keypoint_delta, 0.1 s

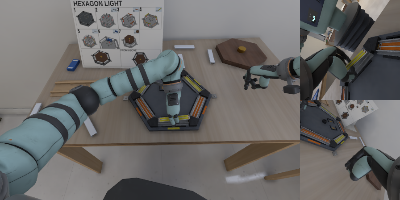R 340 392 334, 0 100 0, -51 0 86, 0, tips 18 37 67, 15 40 105, 5 37 62. L 75 463 243, 21 97 -9, 1 9 100, 8, tips 14 -24 90, 15 -52 92, 6 -37 59. Base. Head 12 46. Camera 494, -3 81 59, 100 3 0

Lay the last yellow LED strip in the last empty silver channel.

Rt501501500i500500500m500499500 L499503502503499493502499502t500499500i500502499m500500500 B500500500
